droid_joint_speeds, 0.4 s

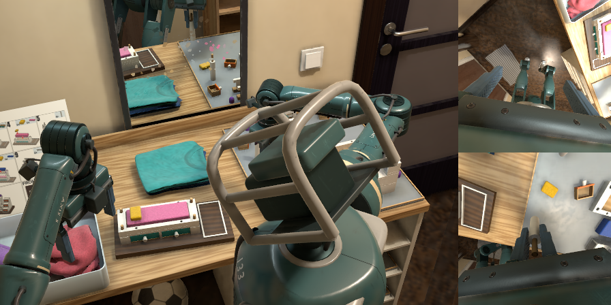R joints 105 99 -108 107 -93 88 25, 320 -518 164, 0 0 -100, -30 -96 0, 19. L joints 111 26 -72 93 -68 115 -106, 406 95 435, 0 0 -100, 0 -100 0, 110. Torso joints 407. Base. Camera -135 588 1205, 35 -67 -65, -89 -45 -1

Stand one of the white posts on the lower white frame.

[-0.10, -0.63, 0.03, 0.00, 0.13, -0.10, 0.65, 0.92, 0.00, 0.00, 0.00, 0.00, 0.00, 0.00, 0.00, 0.00, 0.000, 0.000, 0.000, 0.000]
